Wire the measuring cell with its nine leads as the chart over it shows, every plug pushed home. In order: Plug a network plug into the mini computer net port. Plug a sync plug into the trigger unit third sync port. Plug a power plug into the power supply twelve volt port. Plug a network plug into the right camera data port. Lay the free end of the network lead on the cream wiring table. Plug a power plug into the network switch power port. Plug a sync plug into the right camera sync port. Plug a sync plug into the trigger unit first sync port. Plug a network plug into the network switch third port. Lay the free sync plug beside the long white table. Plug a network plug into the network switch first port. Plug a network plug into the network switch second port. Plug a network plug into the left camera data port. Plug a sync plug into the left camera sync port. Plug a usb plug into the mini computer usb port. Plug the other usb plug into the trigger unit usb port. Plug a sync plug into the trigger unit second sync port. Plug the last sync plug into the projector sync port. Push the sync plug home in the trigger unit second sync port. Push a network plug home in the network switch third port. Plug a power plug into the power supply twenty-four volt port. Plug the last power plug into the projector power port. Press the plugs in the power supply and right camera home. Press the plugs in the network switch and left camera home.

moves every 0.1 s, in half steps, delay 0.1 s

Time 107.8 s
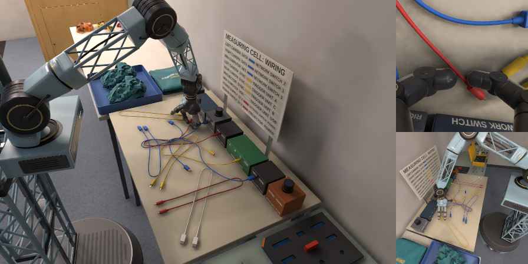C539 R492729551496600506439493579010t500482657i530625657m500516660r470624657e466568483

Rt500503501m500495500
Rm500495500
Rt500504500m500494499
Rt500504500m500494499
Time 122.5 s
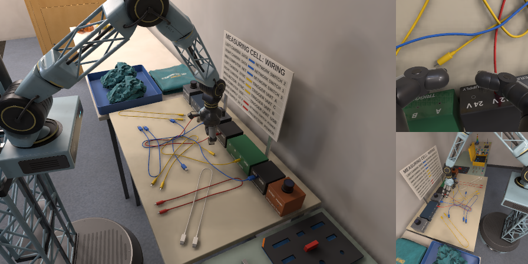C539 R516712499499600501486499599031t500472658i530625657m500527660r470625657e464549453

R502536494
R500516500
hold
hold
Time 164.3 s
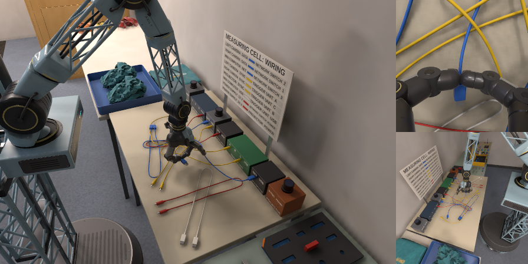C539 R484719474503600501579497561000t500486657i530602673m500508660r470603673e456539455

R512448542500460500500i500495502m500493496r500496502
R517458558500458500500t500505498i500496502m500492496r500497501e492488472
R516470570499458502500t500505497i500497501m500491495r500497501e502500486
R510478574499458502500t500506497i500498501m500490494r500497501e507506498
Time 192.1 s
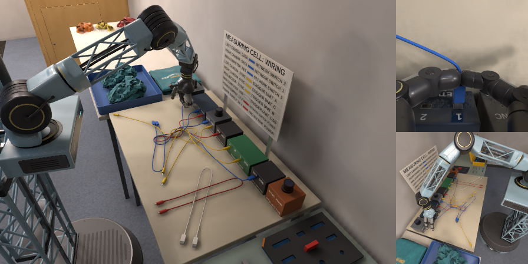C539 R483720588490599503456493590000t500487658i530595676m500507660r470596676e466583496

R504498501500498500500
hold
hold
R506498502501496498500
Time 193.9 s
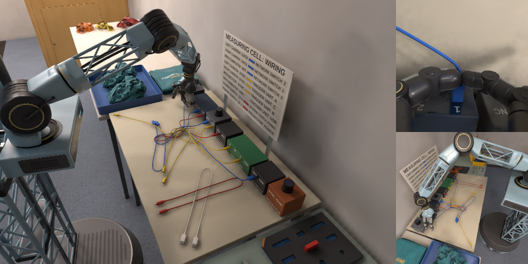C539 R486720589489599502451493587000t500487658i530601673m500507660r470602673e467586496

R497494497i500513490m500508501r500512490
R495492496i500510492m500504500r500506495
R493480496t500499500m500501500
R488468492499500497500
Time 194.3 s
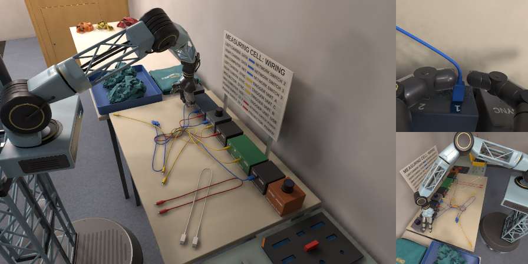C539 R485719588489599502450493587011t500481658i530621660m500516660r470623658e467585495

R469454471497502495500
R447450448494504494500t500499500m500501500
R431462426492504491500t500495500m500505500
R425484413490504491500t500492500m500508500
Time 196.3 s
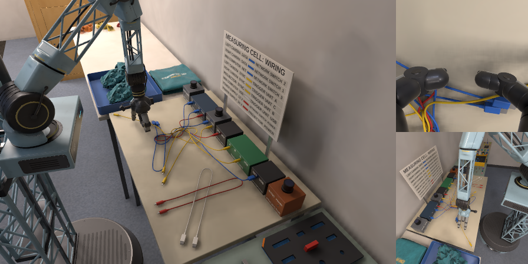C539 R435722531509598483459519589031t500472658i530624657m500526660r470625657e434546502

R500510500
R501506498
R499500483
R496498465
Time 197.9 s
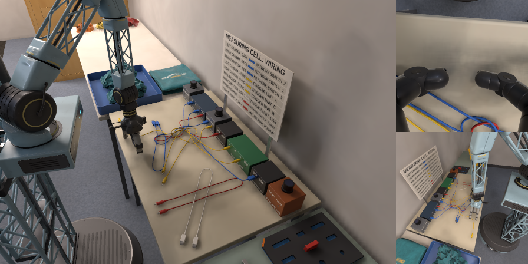C539 R431724496509598484459518589031t500472658i530625657m500526660r470625656e418541510

R499478502e510478469
R499466504e519466447
R500472500e517472453
R501488498
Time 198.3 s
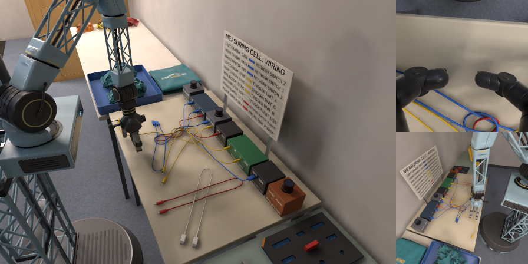C539 R430720495509598483459519589031t500472658i530625657m500526660r470625657e420536504

hold
R500500500
hold
hold
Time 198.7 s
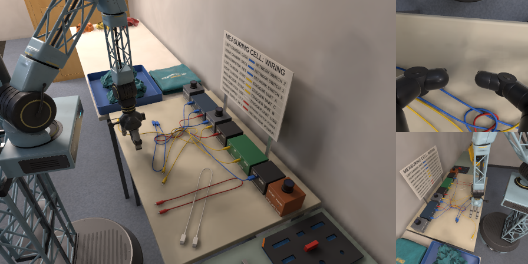C539 R431718495509598483459519589031t500472658i530625657m500526660r470625657e421535501

hold
hold
hold
hold
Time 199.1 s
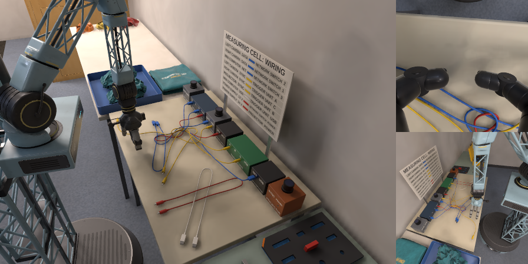C539 R431718495509598483459519589031t500472658i530625657m500526660r470625657e421535501

hold
hold
hold
hold
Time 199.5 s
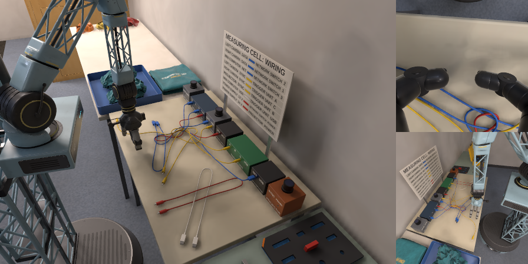C539 R431718495509598483459519589031t500472658i530625657m500526660r470625657e421535501

R500498500
R500486500500496500500
R501472504502488501500
R506458521504470501500
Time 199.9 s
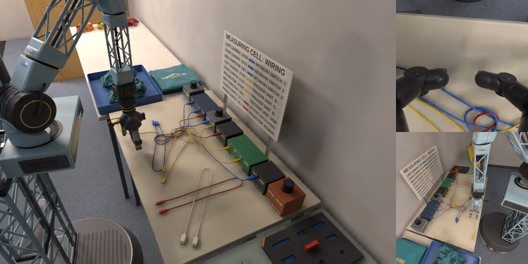C539 R431718495509598483458519589031t500472658i530625657m500526660r470625657e421534500

R515454540505450504500
R523466562505434506500
R528482572504426508500
R528494578504426508500
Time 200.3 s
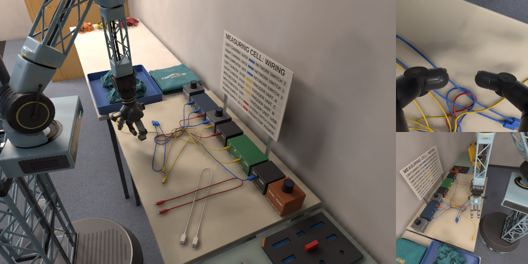C539 R433709503511599489432515572031t500472658i530625657m500526660r470625657e423527488

R528498578506428508500
R527500574504432508500
R528500572504434508500
R528502572501434509500
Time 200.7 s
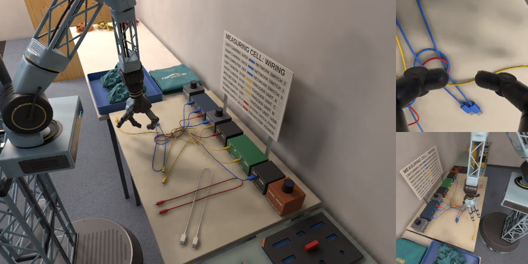C539 R438708519509600497405510529031t500472658i530625657m500526660r470625657e434531481

R528500572501434509500
R527502574501434509500
R527504575502438507500
R528512578500442506500
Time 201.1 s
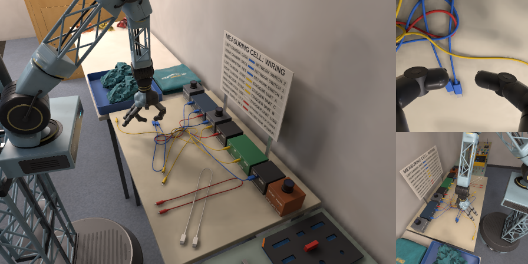C539 R444709534504600500402504482031t500472658i530625657m500526660r470625657e449540475

R526522571499452504500
R519536552499470504500
R509542530500486500500
R503534509
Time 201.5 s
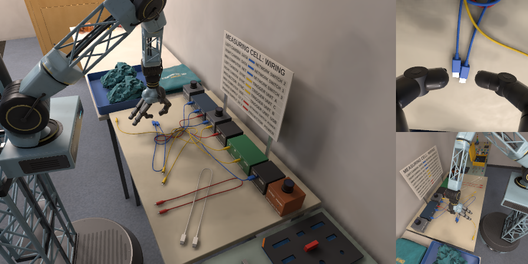C539 R449713548500600499413499451031t500472658i530625657m500526660r470625657e460554476

R501520503503498499500
R501508498
hold
hold
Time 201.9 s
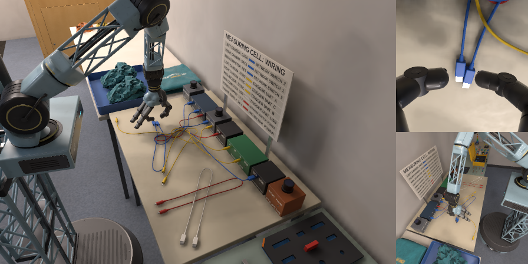C539 R449718549500600500414500449031t500472658i530625657m500526660r470625657e461557479

hold
R501510498499502502500t500505500m500497500e509512499
R503520497499504502500t500507500m500494500e515522500
R504532495499506504500m500495500e517528505
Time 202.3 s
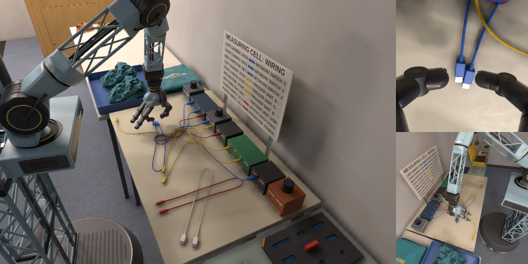C539 R449719549500600500414500449031t500472658i530625657m500526660r470625657e462558479

R504534493499506504500m500495500e514528509
R502534492499506504500m500495500e512526508
R504530495499504502500t500502500m500495500e510522507
R503522497t500503500e506516506
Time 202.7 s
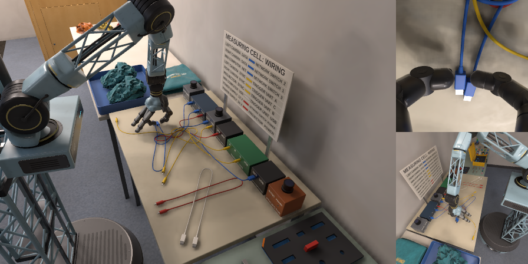C539 R450725548497600499412497453018t500478658i530625657m500520660r470625657e465563480

R501514498t500499500m500499500e503510505
Rt500501499i500498502m500496499r500499501
Rt500501500i500501500m500499500r500499500
Rt500501500i500500499m500499500
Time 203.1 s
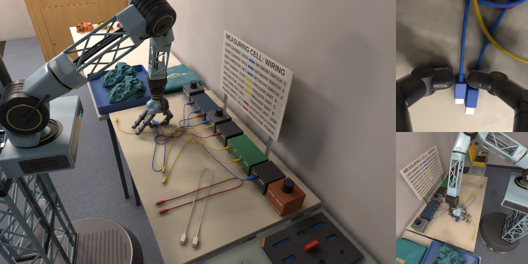C539 R450729547497600499412497454014t500479658i530624657m500516660r470625657e466566481

Rt500503499i500498501m500496499r500498501
Rt500503500i500500499m500498501r500503497
Rt500505500i500503497m500496501
Rt500501500m500496501
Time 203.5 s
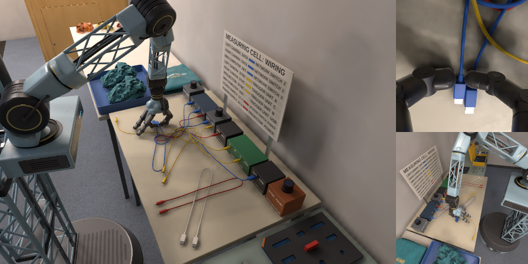C539 R450729547497600499412497453009t500481658i530619662m500513659r470618662e466566481

Rt500499500m500495500
Rt500500499m500499500
Rt500504499i500503497m500496498r500503497
Rt500506498i500498501m500495497r500498501
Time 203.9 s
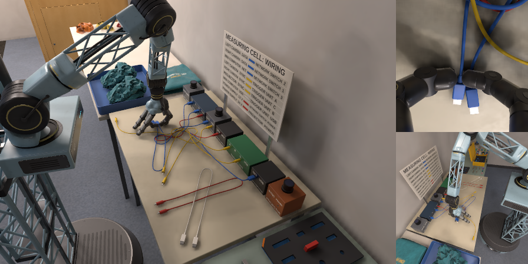C539 R450729547497600499412497453005t500482658i530620661m500510660r470620661e466566481

R500500500t500504499i500495504m500496498r500495504
R500496500t500503499i500494504m500497499r500494504
R500488500t500503499i500497503m500497499r500496503
R500478500i500498501
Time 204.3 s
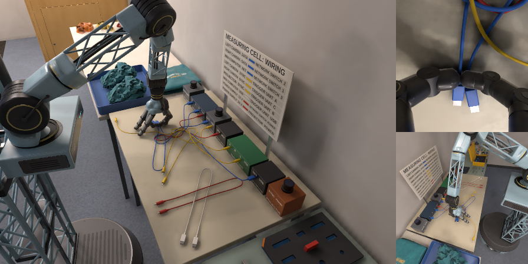C539 R450728547497600499412497453000t500485657i530612667m500508659r470612667e465566481

R500472500m500496498r500501499
R502468501t500503499i500498501r500501499
R501474503i500494504m500495498
R500486500i500492505r500502499
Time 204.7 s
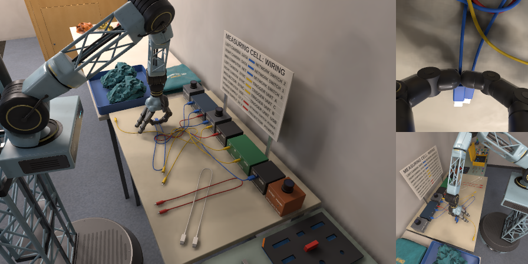C539 R450723547497600499412497454000t500486657i530610669m500508659r470607671e464562479

Rt500504498
Ri500497502m500494497r500503498
Ri500498501
Rt500504498
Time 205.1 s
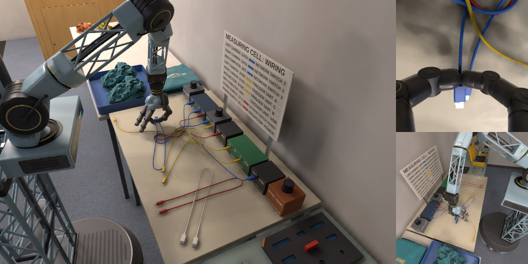C539 R450722547497600499412497453000t500486657i530602673m500508660r470608670e464561478

hold
Ri500499500r500499501
hold
Ri500498501r500499500
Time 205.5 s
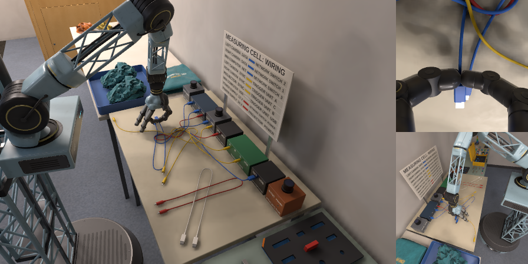C539 R450722547497600499412497453000t500486658i530601674m500508660r470608670e464561478

Ri500497501
hold
hold
Ri500497501r500506496
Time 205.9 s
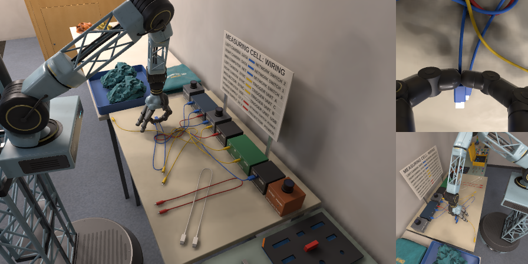C539 R450722547497600499412497453000t500486658i530597675m500508660r470602674e464561478

hold
hold
hold
hold
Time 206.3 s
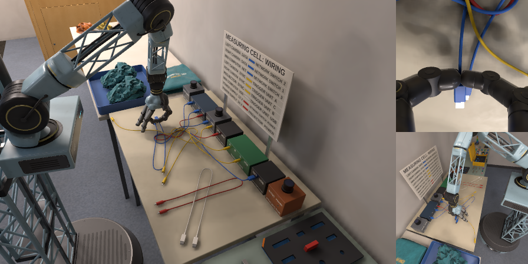C539 R450722547497600499412497453000t500486658i530595676m500508660r470603674e464561478

hold
hold
hold
hold
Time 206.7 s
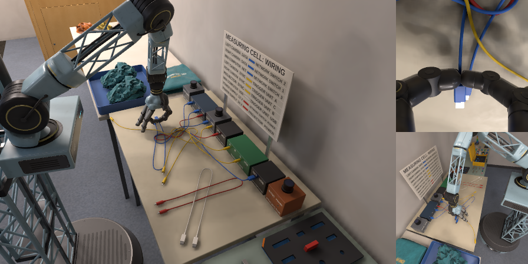C539 R450722547497600499412497453000t500486658i530595676m500508660r470603673e464561478

hold
hold
R500488500500506500500
R499476502498512499500
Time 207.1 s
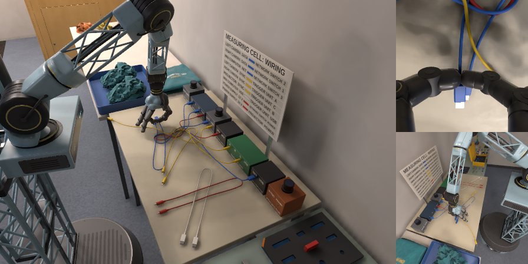C539 R450722547497600499412497453000t500486658i530595676m500508660r470603673e464561478

R506456506498530499500
R514446515497550501500t500505498m500493496
R532448531496568501500m500492496
R545462544496576501500t500506497m500491495
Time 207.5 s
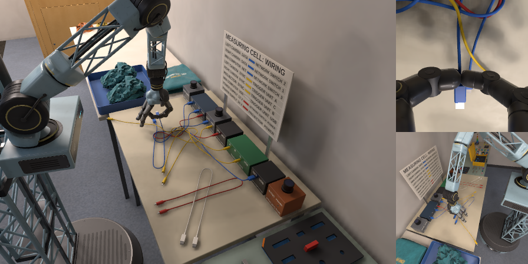C539 R452714549497600498404496472000t500487657i530595676m500508660r470603673e461556476

R555480553495580503500m500490494
R559492552495582503500t500507496m500489493
R561500553495582503500e505528531
R558506554497580503500
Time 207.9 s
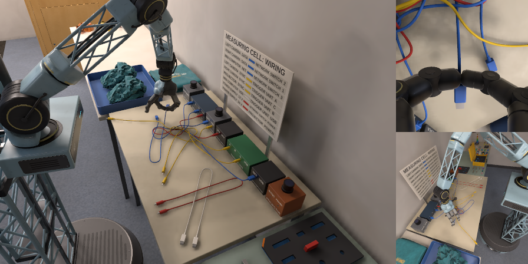C539 R462709558494600497404495528000t500487658i530595676m500508660r470603673e459556481

R559512552497580503500
R558518550499576502500
R555526545499566502500
R552534535499554502500
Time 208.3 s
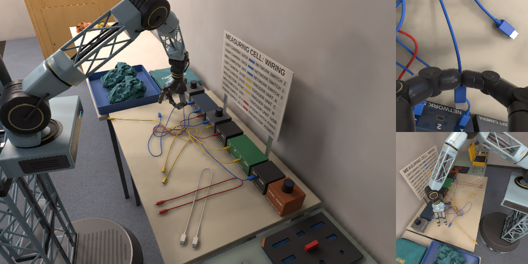C539 R474711569490600499435494576000t500487658i530595676m500508660r470603673e460563488

R545538525500534500500
R533536517502518501500
R520526509503506499500
R516518503
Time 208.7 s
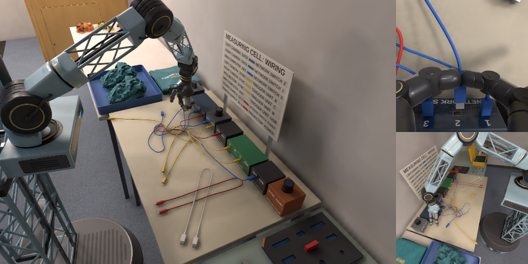C539 R483718575489599501458494591000t500487658i530595676m500508660r470603673e463572493

hold
hold
hold
hold
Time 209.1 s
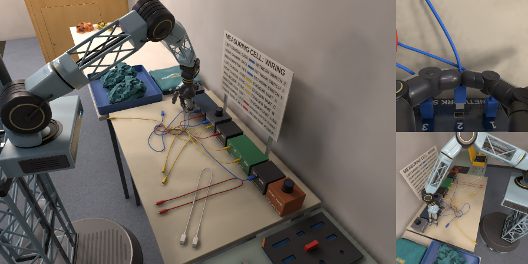C539 R485721576489599502459494591000t500487658i530595676m500508660r470603673e463574493

hold
R507498504500502500500
R513494506
R513496506
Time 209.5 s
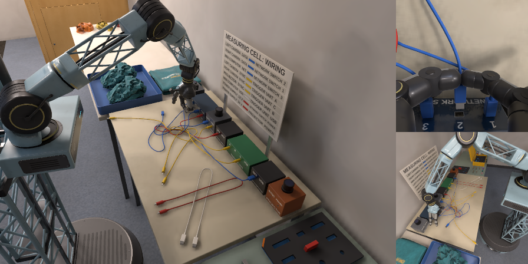C539 R485720576490599502459494591000t500487658i530595676m500508660r470603673e463574493

R510500503
R506504502
R506504502
R508500502500498500500
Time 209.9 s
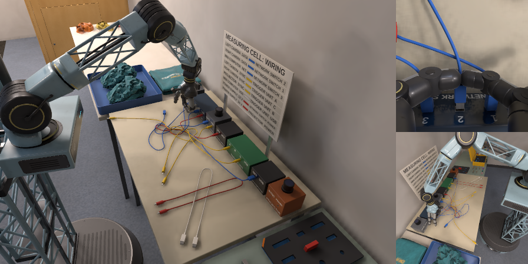C539 R487720577489599502460494591000t500487658i530595676m500508660r470603673e464575494

R507496504500496500500
R507494504502494501500
R505496504500494500500
R504496501
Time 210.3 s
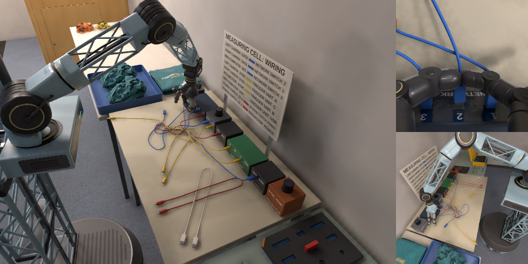C539 R488720577489599502457493590000t500487658i530595676m500507660r470603673e464576493

hold
R502498501
hold
hold
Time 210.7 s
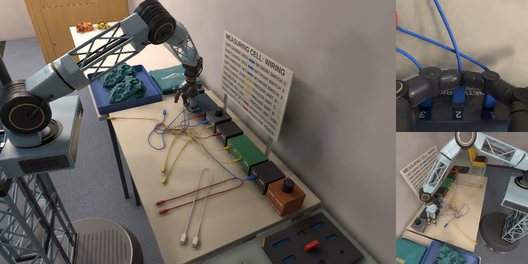C539 R488720578489599502456494590000t500487658i530595676m500507660r470603673e464577494

R506498502501496498500
R510498503503494499500
R513498506502492501500
R513498506500492500500
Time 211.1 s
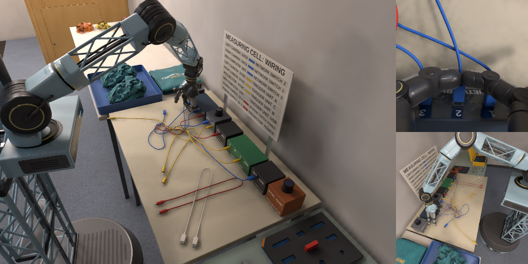C539 R489720578489599502454493589000t500487658i530595676m500507660r470603673e465577493

R515498507
R516496509
R517498507
hold
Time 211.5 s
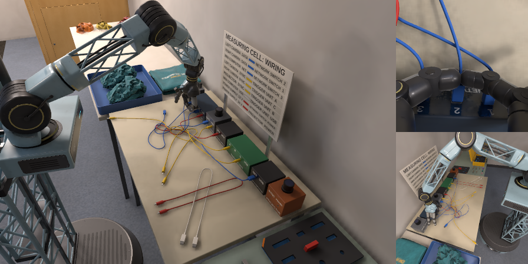C539 R490720578489599501451494587000t500487658i530595676m500508660r470603673e465578494

hold
hold
R506500500i500503499m500490494r500503498
R501500496t500502498i500514493m500497497r500513491
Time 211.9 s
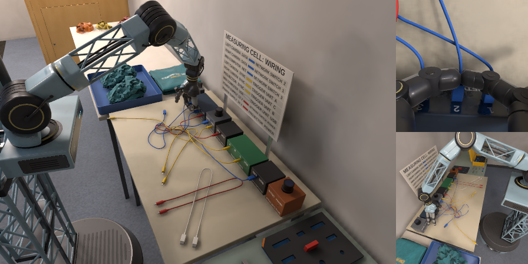C539 R490720579489599501452494587000t500487658i530595676m500508660r470603673e465579494

R499500496t500497499i500517491m500506499r500520485
R497500495t500495500i500520487m500508500r500518487
R497498497t500494500i500516489m500509500
R497494497500498500500t500494501i500514489m500505501
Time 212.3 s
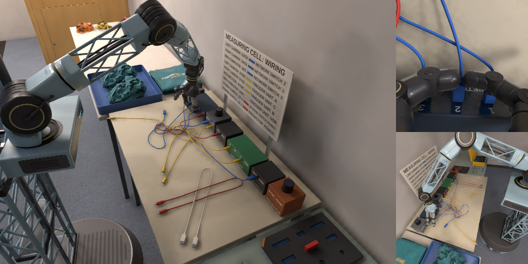C539 R490719578490599501451494587005t500485657i530614666m500513659r470618663e465578494

R497484497500492500500r500505496
R490474497500484500500t500499500r500504496
R477460495501466498500
R456454494502446494500t500499500m500502500r500504497
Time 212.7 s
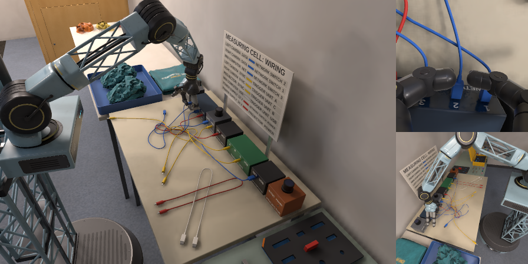C539 R489716578490599501444494583012t500481658i530623659m500516660r470622660e465575492

R435460494502430492500t500496500m500505500r500505496
R418474493500422492500t500492500m500508500r500504496
R413490491502418494500t500491500m500509500r500501499e485470495
R412498493504418495500r500500499e489478494
